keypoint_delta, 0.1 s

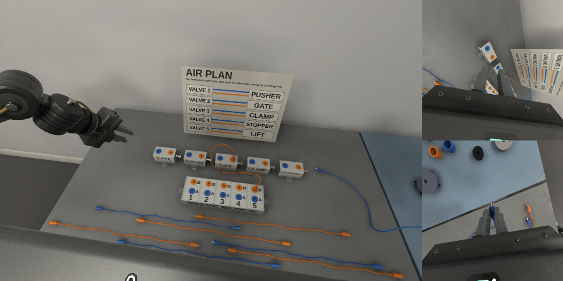R 673 602 120, 24 97 -7, -30 1 -95, 11. L -283 503 390, 33 86 37, 68 -50 54, 22. Base. Camera 752, 0 81 59, 100 0 0

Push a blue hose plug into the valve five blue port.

R445495515456508500461507522 L499500500501501500501501500 B500500500
